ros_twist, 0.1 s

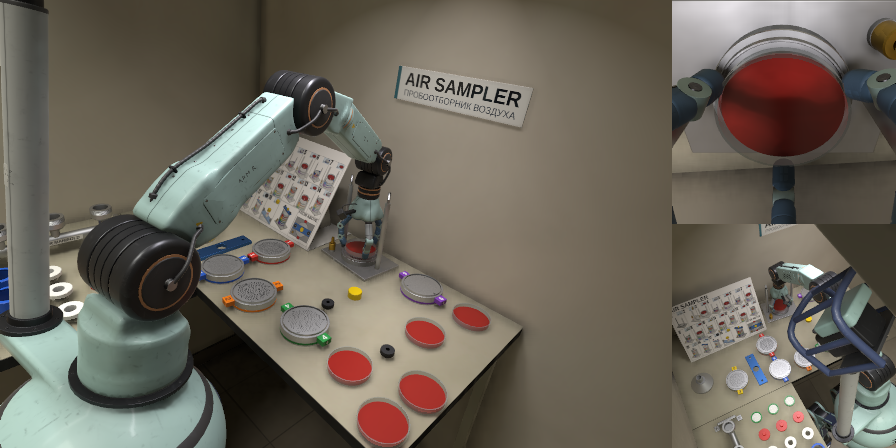R 593 -11 50, 0 0 -100, 72 70 0, 84, tips 0 -50 147, 43 24 146, -43 25 146. Base. Camera -297 -462 586, 77 47 -43, 56 -82 10

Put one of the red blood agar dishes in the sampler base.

twist: {linear: {x: -0.004, y: 0.001, z: -0.010}, angular: {x: 0.00, y: 0.00, z: 0.00}}
gripper: {position: 0.069}
thumb: {thumb_x: 0.000, thumb_y: 0.000, thumb_z: 0.000}
index: {index_x: 0.000, index_y: 0.000, index_z: 0.000}
middle: {middle_x: 0.000, middle_y: 0.000, middle_z: 0.000}
cmd_vel: {linear: {x: 0.000, y: 0.000}, angular: {z: 0.00}}
